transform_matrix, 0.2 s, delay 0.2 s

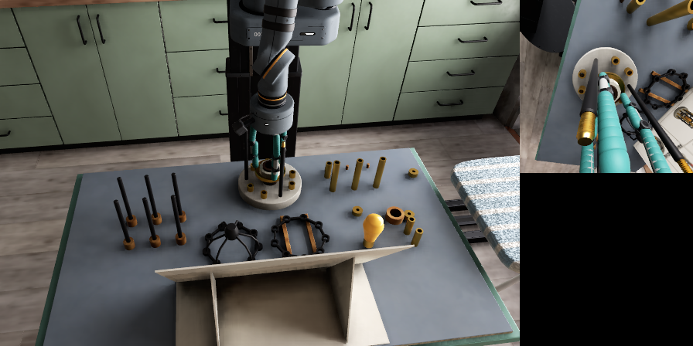R 437 -3 89, 0 0 -100, 27 96 0, 60. Base. Camera 1279 -61 863, -72 3 -69, 3 100 1
matrix: -0.962 0.274 -0.003 0.437 0.274 0.962 -0.002 -0.003 0.002 -0.003 -1.000 0.089; gripper: 0.060
base: 0.000 0.000 0.000

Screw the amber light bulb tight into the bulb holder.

matrix: -0.961 0.276 -0.002 0.437 0.276 0.961 -0.003 -0.003 0.001 -0.004 -1.000 0.092; gripper: 0.059
